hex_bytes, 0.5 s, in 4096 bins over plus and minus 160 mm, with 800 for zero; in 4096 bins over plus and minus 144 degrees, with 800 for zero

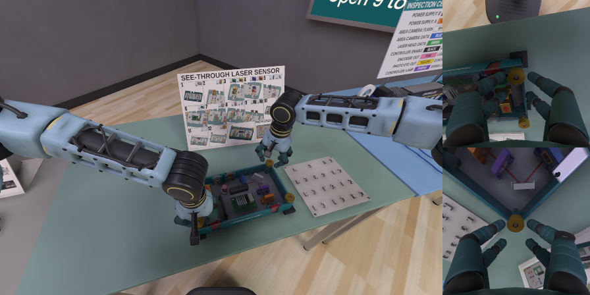R 178 476 391, 5 100 7, -84 0 54, 33, tips 18 -25 131, 19 25 131, -19 24 131, -19 -25 131. L -63 476 189, -1 100 8, -99 0 -12, 33, tips 19 25 131, 19 -25 131, -19 -24 131, -19 24 131. Base. Head 0 47. Camera 549, 0 73 68, 100 0 0

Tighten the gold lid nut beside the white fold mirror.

8528B27F17C37FC531B478008008008008008008008008008008008008708C47EC7B98044C8B40800800800800800800800800800800800800800800800800800
